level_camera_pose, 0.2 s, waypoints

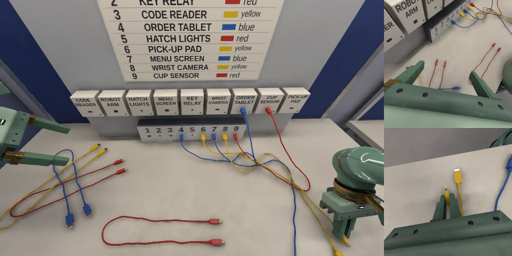R 410 480 82, 6 87 -49, -99 0 -11, 9. L -334 286 237, 55 77 32, 50 0 -87, 110. Base. Head -3 44. Camera 501, 0 70 72, 100 0 0
R602620271506587451401500489009 L417571309555577532550500413110 B500500500 E500500

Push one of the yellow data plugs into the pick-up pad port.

R602617271502587450400500497000
